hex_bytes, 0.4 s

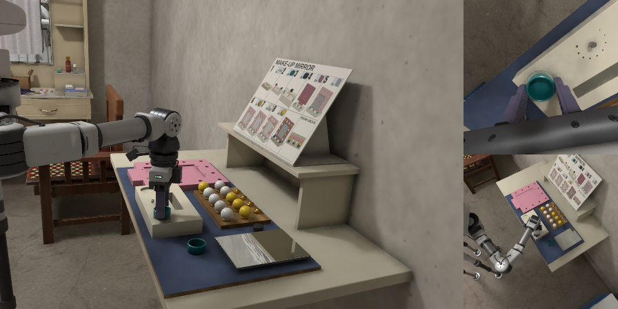R -145 428 915, 0 100 0, 3 0 100, 43. Base. Camera 501, 2 28 96, 100 -7 0

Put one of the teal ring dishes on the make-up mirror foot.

7FC7FF850800800800A4C800800800
